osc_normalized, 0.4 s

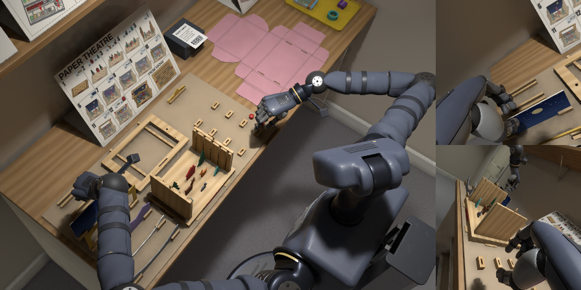R 400 -261 946, 21 37 -91, 44 79 42, 17, tips 14 24 124, 15 69 126, 6 43 74, -10 40 66, -21 39 60. L 629 254 981, 0 -1 -100, -100 -8 0, 14, tips 15 -32 124, 24 -61 125, 6 -61 125, -10 -40 67, -21 -39 60. Base. Camera 83 539 2194, 27 -45 -85, -80 -60 7

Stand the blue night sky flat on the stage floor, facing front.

[0.000, 0.000, 0.000, 0.000, 0.000, 0.000, 0.64, 0.000, 0.000, 0.000, 0.000, 0.000, 0.000, 0.000, 0.000, 0.000, 0.000, 0.000, 0.000, 0.000, 0.000, 0.000, 0.023, 0.025, -0.003, -0.002, -0.008, -0.065, 0.71, 0.000, 0.000, 0.000, 0.000, 0.000, 0.000, 0.000, 0.000, 0.000, 0.000, 0.000, 0.000, 0.000, 0.000, 0.000, 0.000, 0.000, 0.000]
